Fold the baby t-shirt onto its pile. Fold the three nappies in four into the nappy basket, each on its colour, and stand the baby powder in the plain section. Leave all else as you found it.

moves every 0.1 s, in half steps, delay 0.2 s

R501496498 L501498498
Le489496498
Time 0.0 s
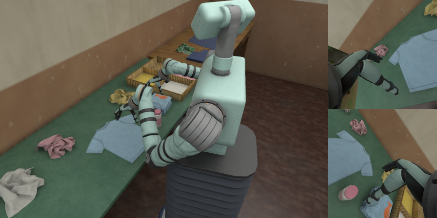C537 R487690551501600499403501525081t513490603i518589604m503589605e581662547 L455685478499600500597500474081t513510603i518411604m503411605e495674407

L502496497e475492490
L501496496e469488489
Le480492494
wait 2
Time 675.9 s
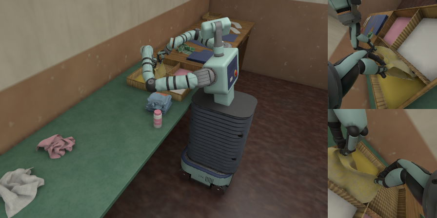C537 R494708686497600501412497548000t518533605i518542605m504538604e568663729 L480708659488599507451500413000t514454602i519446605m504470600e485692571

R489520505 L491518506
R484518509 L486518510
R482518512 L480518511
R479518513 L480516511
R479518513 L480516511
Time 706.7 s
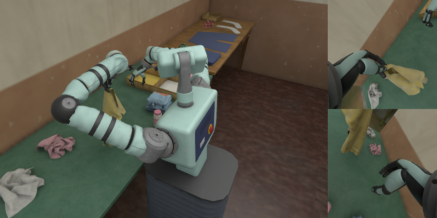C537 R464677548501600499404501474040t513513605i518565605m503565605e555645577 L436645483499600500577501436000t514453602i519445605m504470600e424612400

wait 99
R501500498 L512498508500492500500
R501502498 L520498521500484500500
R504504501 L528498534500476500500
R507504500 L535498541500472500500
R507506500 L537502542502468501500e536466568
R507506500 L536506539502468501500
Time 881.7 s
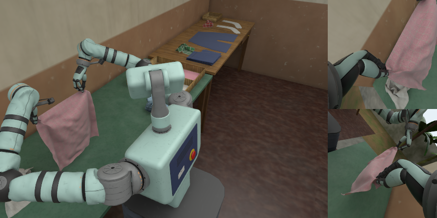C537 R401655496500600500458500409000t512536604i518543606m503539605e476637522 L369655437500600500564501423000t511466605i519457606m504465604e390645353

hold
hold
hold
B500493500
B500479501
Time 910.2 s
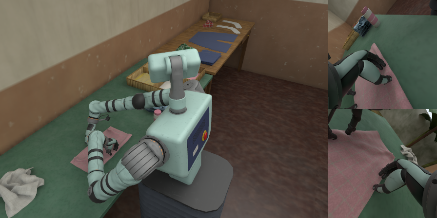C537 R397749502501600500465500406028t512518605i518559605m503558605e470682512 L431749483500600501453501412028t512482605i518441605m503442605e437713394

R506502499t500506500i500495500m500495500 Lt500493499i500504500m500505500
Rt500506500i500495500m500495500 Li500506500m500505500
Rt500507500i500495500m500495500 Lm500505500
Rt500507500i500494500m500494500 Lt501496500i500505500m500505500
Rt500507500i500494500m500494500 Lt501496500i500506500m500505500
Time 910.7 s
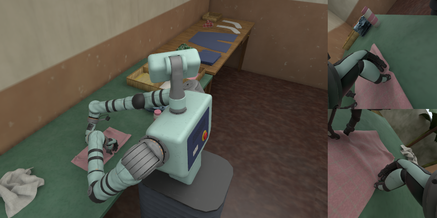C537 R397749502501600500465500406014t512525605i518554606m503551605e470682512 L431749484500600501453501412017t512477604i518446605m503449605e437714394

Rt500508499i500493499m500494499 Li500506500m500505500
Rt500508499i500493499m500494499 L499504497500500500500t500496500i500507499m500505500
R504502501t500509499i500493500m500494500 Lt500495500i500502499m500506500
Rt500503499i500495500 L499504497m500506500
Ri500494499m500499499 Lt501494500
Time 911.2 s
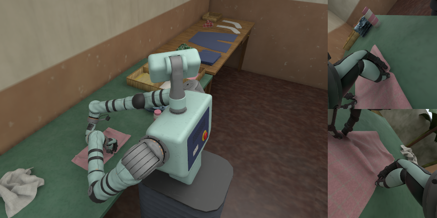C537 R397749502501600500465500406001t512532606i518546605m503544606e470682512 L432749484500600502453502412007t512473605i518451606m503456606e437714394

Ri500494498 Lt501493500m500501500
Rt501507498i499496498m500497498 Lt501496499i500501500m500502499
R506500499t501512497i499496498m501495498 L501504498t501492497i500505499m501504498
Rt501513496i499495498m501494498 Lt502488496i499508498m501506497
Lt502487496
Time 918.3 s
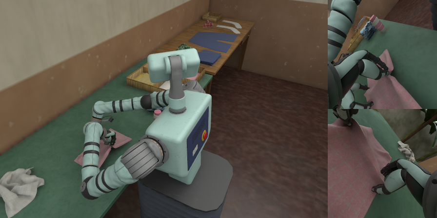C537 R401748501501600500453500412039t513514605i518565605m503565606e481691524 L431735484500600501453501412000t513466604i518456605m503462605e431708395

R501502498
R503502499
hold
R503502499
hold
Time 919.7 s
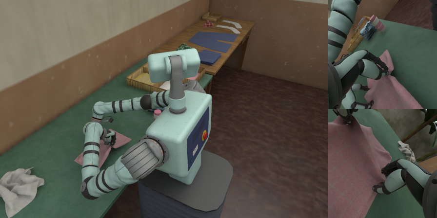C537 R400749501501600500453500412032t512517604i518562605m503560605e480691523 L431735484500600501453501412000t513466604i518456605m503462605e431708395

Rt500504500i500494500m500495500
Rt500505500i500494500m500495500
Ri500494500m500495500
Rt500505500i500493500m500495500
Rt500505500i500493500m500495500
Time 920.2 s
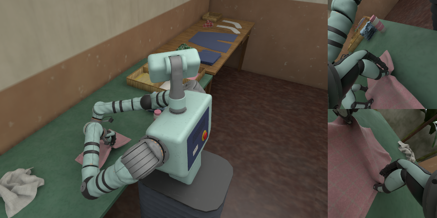C537 R400749501500600500453500412020t512521605i518555606m503553605e480691523 L431735484500600501453501412000t513466604i518456605m503462605e430708395

Rt500505500i500493500m500495500
Rt500506500i500492499m500494500
R503502502t500506500i500492499m500494500
Rt500506500i500492499m500494500
Rt500506499i500492498m500494499
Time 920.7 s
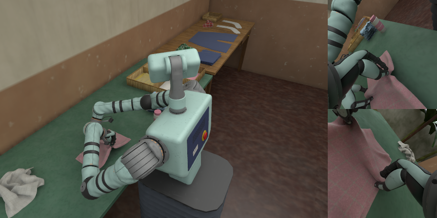C537 R400749501500600500453500412007t512527605i518547606m503545606e480691523 L431735484500600501453501412000t513466604i518456605m503462605e430708395

Rt500507499i499497499m500495499
Rt501506498i499495498m500497498
Rt501511497i498492497m500497498
Rt502514495i499489496m501495497
hold
Rt502514496
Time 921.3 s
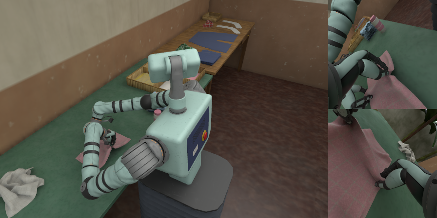C537 R400749501501600500453500412001t511528605i518542605m503541606e480691523 L431735484500600501453501412000t513466604i518456605m503462605e430708395

Ri498492497
hold
R503502499t502516495i498491496
R503494499t503524491i497485493m500492496 L502496501
R504484498t505532484i496479489m501489493 L503492502497500501500
R503470499t505533484m501488493 L503488502
R503458499 L503484502
R501454498 L503480502
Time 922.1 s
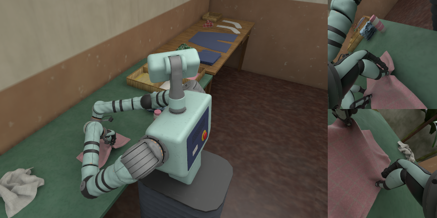C537 R400747501501600500453501412000t511529605i519540605m502542606e481690524 L431734484500600500453500412000t513466604i518456605m503462605e430708395

R501454498501500498500m502487493 L503478499
R501452498 L503474499e495494507
R503454499 L502472497
R503454499 L504468498
R504454498 L503466499
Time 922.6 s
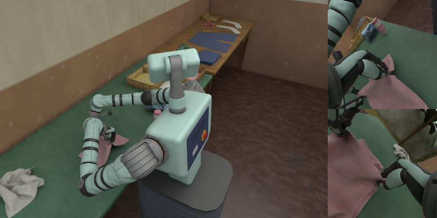C537 R400735501501600501453501412000t511529605i518540605m504541606e481687528 L431729485500600500453500412000t513466604i518456605m503462605e428706396

R504454498 L503464499
R505454496 L503462499
R505454496 L504458498
R504454498 L505458496
R504456498 L505458496
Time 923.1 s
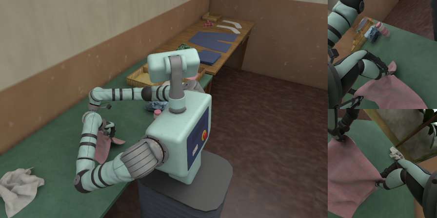C537 R401723501501600501453501412000t511529605i518540605m504542606e481682532 L432719485500600500453500412000t513466604i518456605m503462605e424701397

R504456498 L507458497
R503456499 L507460497e489482509
R503454499 L505460496e489482509
R507454497 L508460496e487478508
R509456497 L508458496e485476507
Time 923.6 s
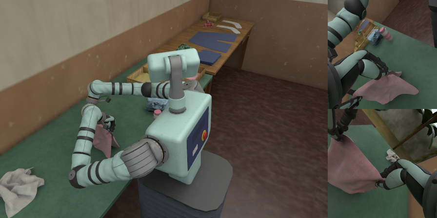C537 R401712501501600501453501412000t511529605i518540605m504542606e481677535 L433709484500600500453500412000t513466604i518456605m503462605e420695398

R509456497 L508458496e485474507
R511458495 L511456495e485474507
R510456492 L511456495
R512454493 L511458495
R512454493 L512456493
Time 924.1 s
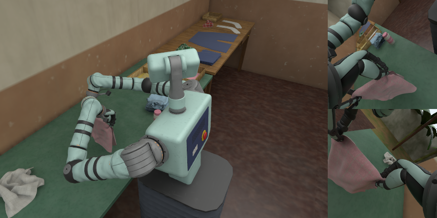C537 R403700500501600501453501412000t511529605i518540605m504542606e481672538 L435698483500600500453500412000t513466604i518456605m503462605e416689400

R512456496 L512456493
R513456495 L515456493
R513456492 L516456494
R510464492 L513462495
R507474493 L509474494e498488506
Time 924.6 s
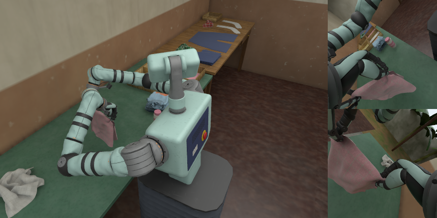C537 R406689498501600501453501412000t511529605i518540605m504542606e481666540 L438686482500600500453500412000t513466604i518456605m503462605e412680401

R505484496 L505486496
hold
hold
hold
hold
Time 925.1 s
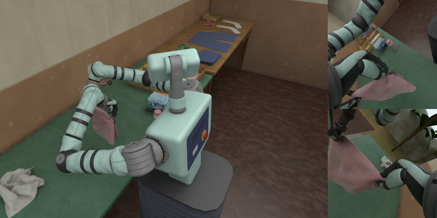C537 R407684498501600501453501412000t511529605i518540605m504542606e481662541 L439682481500600500453500412000t513466604i518456605m503462605e411676402

R502498497
hold
R501498498
L501496498
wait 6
B500498500
B500494500
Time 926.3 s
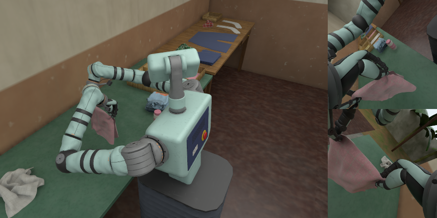C537 R407685497501600501453501412000t511529605i518540605m504542606e481663541 L439682481500600500453500412000t513466604i518456605m503462605e411676402

B500489500
B500483500
B500477500
B500472500
B500466499
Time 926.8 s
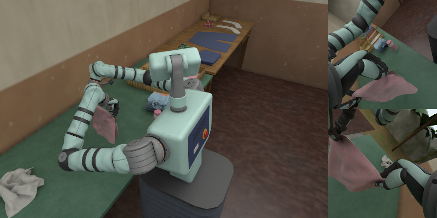C537 R408685501501600501453501412000t511529605i518540605m504542606e483663545 L441682485500600500453500412000t513466604i518456605m503462605e413676406

B500461499
B500457500
B500452500
B500448499
B500444499
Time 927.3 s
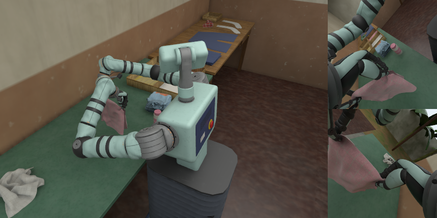C537 R418685519501600501453501412000t511529605i518540605m504542606e492663562 L450682502500600500453500412000t513466604i518456605m503462605e422676423

B500440500
B500437500
B500434499
B500432499
B500430500
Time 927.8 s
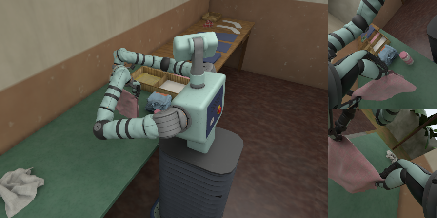C537 R433685547501600501453501412000t511529605i518540605m504542606e507663590 L465682530500600500453500412000t513466604i518456605m503462605e437676451

B500429500
B500428499
B500427499
B500427499
B500427499
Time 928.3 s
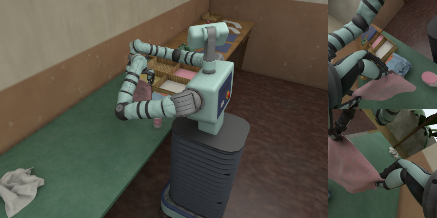C537 R451685581501600501453501412000t511529605i518540605m504542606e526663624 L484682565500600500453500412000t513466604i518456605m503462605e455676486

B500427500
B500429500
B500431499
B500433499
B500435500
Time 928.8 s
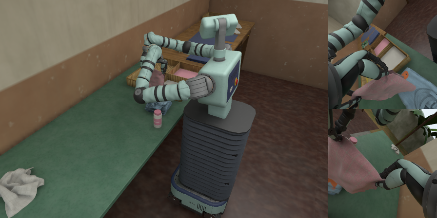C537 R471685617501600500453501412000t511529605i518540605m504542606e545663659 L503682601500600500453500412000t513466604i518456605m503462605e474676521

B500438500
B500442499
B500445499
B500449500
B500454500
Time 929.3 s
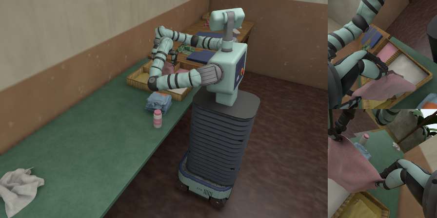C537 R488685648501600500453501412000t511529605i518540605m504542606e562663690 L520682632500600500452500412000t513466604i518456605m503462605e490676552

B500458500
B500463500
B500468499
B500473499
B500479500
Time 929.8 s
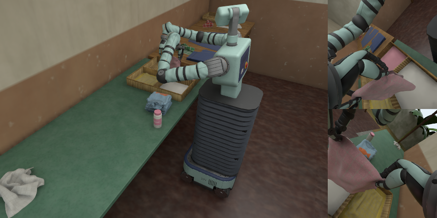C537 R499685670501600500453501412000t511529605i518540605m504542606e574663712 L532682654500600500452500412000t513466604i518456605m503462605e502676574

B500485500
B500490500
hold
hold
hold
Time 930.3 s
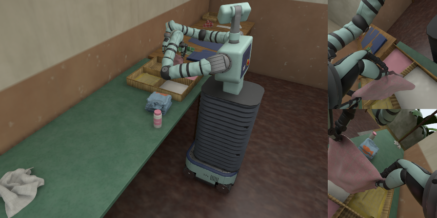C537 R505685680501600500452501412000t511529605i518540605m504542606e579663722 L537682663500600500452500412000t513466604i518456605m503462605e507676583

hold
hold
hold
hold
hold
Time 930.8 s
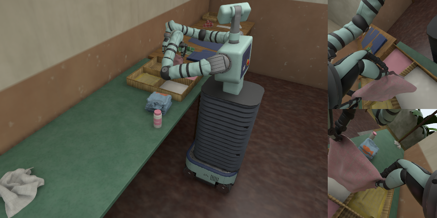C537 R504685679501600501452501412000t511529605i518540605m504542606e579663722 L536682663500600500452500412000t513466604i518456605m503462605e507676584

hold
hold
hold
hold
hold
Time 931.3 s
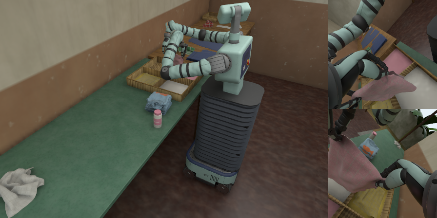C537 R504685679501600501452501412000t511529605i518540605m504542606e579663722 L537682663500600500452500412000t513466604i518456605m503462605e507676584

R515502493 L515502493
R528508488 L528510488
R537516484500498500500 L537516484
R540522484 L541520482
R533528487 L532526485500498500500
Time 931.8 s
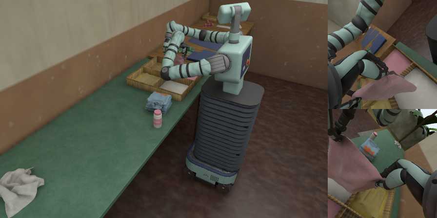C537 R507686678501600501452501412000t511529605i518540605m504542606e581664723 L539683662500600500452500412000t513466604i518456605m503462605e508677583

R521532490500498500500 L521530490
R512540496 L511538498e518542495
R506548502 L506548502
R505550506 L505550506
R508546510 L508546510
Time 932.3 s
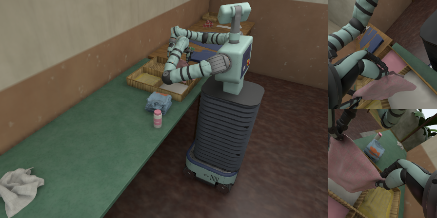C537 R514695675501600501454501411000t511529605i518540605m504542606e586671726 L546692659500600500453500412000t513466604i518456605m503462605e510684581

R511532515 L513532516
R517520521 L517518524
R523514533 L522512535e521516534
R527512542 L525510541502500501500
R527510545 L527510542
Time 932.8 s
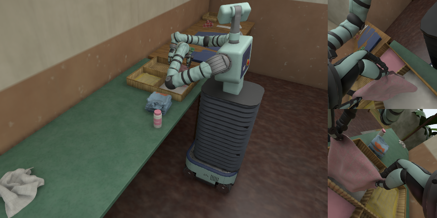C537 R517706679501600501454501411000t511529605i518540605m504542606e591678727 L549703663500600500453500412000t513466604i518456605m503462605e515692583

R524512543500500500500 L525512541
R522516539 L523516537
R521516536 L522516535
R521516536 L523516533
R520518535 L522518535e509492526
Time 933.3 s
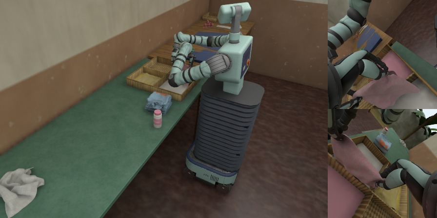C537 R523711691500600500454500411000t511529605i518540605m504542606e600680732 L555707675500600500453500412000t513466604i518456605m503462605e521695593

R520520535 L522520535e499482523
R520522535 L519522532e501484523
R518524534 L518526534e513498523
R520524531 L518526534
R521526529 L519526530
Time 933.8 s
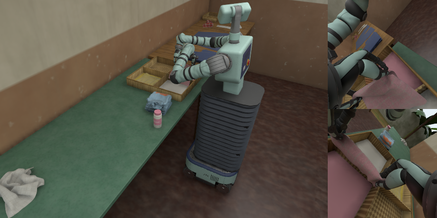C537 R528717702501600500454500411000t511529605i518540605m504542606e608682735 L561713685500600500453500412000t513466604i518456605m503462605e523692601

R519528530 L520528528
R517528528 L520528528
R517526528 L520528528
R517528528 L520530528
R517530528 L517530528
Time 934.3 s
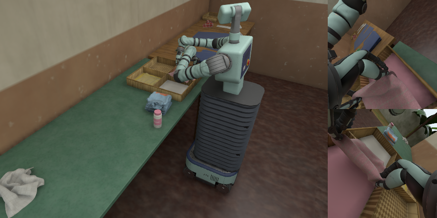C537 R533725711501600500454500411000t511529605i518540605m504542606e614685735 L565722695500600500453500412000t513466604i518456605m503462605e530694608

R518532527 L517530528e521498522
R520530528 L518530527e513486523
R519528530 L518530527e512480525
R517528528 L516528526e512480525
R515522520 L513520521e511484522
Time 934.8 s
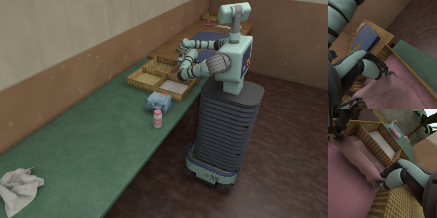C537 R538734720501600500454500411000t511529605i518540605m504542606e618688735 L570731703500600500453500412000t513466604i518456605m503462605e536694614

R509514511 L508512513e509488516
R504506505 L505504506
hold
hold
L501496496
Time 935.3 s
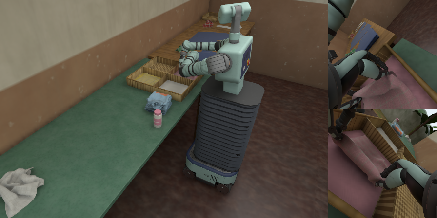C537 R541740725501600500454500411000t511529605i518540605m504542606e620690734 L573737709500600500453500412000t513466604i518456604m503462605e539690619

hold
hold
hold
R499494497 L501496496
hold
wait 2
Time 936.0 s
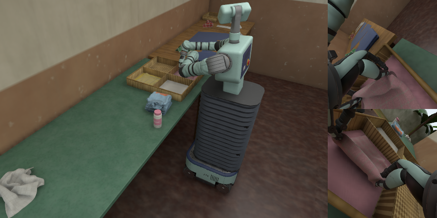C537 R541740725501600500454501411000t511529605i518540605m504542606e620690734 L573737709500600500453500412000t513466604i518456604m503462605e539691619

R501498498 L503498499
R504502501 L503502502
R505502503 L503506502e502492508
R505502503 L505506503e502490508
R505502503 L505506503e506494509
R505502503 L505504503e507496507
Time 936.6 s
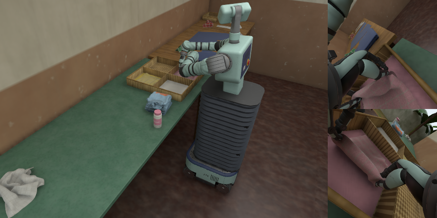C537 R541741726501600500454501411000t511529605i518540605m504542606e620690734 L574738710500600500453500412000t513466604i518456604m503462605e539690620

R505502503 L503504502e507496507
R504502505 L503506502e508498506
R502502504 L503506502e508498506
R503502502 L503506502e508498506
R503502502500500500500 L503506502e508496506
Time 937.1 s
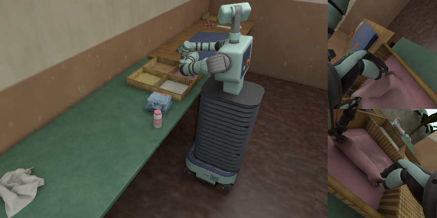C537 R542743728501600500454501411000t511529605i518540605m504542606e621691734 L574740711500600500453500412000t513466604i518456604m503462605e540689621

R505502503 L503506502e510496507
R505502503 L505506503e509496508
R503502502 L503506502e507494507
R502502501 L502504501e505496506
Le505496503
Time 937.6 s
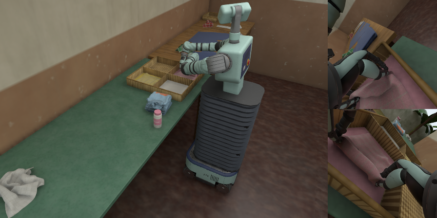C537 R543744729501600500454500411000t511529605i518540605m504542606e621691734 L575743713500600500453500412000t513466604i518456604m503462605e542688623

hold
L502496497
hold
hold
R501496498
hold
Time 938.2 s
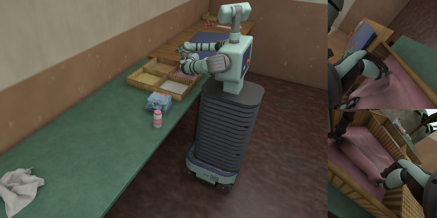C537 R543745730501600500454500411000t511529605i518540605m504542606e621691734 L575744713500600500453500412000t513466604i518456604m503462605e543687624

Rt505532485i497482490m500488493 Lt503474486i498515492m502508494
R503496499t504520492i499492496m499497497 Lt502486493i499506496m501499498
Rt502501498i500511501m499509499 L503498499t500504499i499493500m500487501e499492504
R502498501t502490500i500518501m500514500 Lt499515501i499485501m499478502e499488509
R501498503t502488500i498518500m500518500 L503498499t499519502i499485501m501481501
Rt501488500i498515499 L501498498501500498500t499515502i500489501e501490506
R501498498t500495500i499506500m500506500 L501498498t500507500i500496500m501496499e501488506
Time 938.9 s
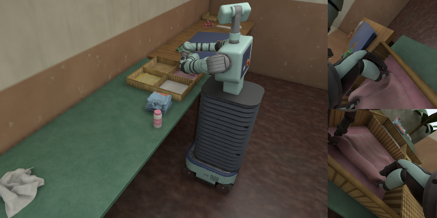C537 R543745731501600500454500411011t513527604i519551606m503551606e621692734 L576744714500600500453500412011t513471604i518447605m503448606e542686625

Ri500502500 L502498497t500501500
hold
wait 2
R501494498 L501496498
R504490501 L502492501
R506488502 L503488502e503486509
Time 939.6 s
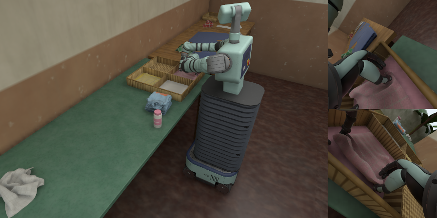C537 R543745731501600500454500411029t513519605i518560605m503560606e621691734 L576745714501600501453501412028t513481605i518440605m504440605e542684625

R505488503 L505488503e504484512
R505488503 L504490505e506488509
R503488502 L505488503
R503488502 L503488502
R505486503 L505488503501500503500
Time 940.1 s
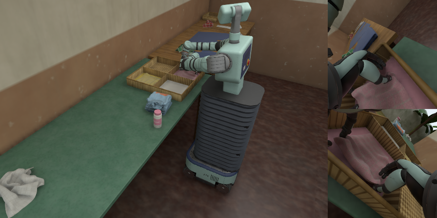C537 R544743732501600500454500411029t513519605i518560605m503560606e622690735 L577743716501600501453501412028t513481605i518440605m504441605e543681627

R505486503 L505486503
R505488503 L505486503500500500500m500498500e506486509
R503488502 L503488502
R502486504 L503488502
R502486504 L503488502
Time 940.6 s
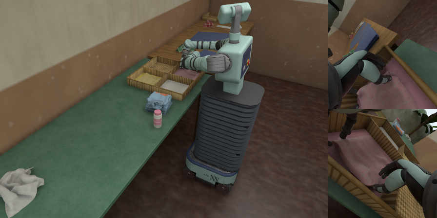C537 R545741734501600500454500411029t513519605i518560605m503560606e623689736 L577741717500600501453501412028t513481605i518440605m503441605e544679629

R503488502 L503486502
R503488502 L503486502m500498500e504486508
R503486502 L504486501e504484508
R502486501 L504486501e505488506
R503486499 L504486501e504490505
